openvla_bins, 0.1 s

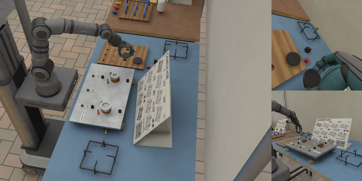R -58 -205 1637, -2 65 76, 98 -13 14, 40, tips 13 13 104, 20 65 105, 5 66 105. Base. Camera 1229, 3 -65 -76

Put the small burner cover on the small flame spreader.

121 138 118 128 136 137 80 128 128 128 128 128 128 128 128 128 128 128 128
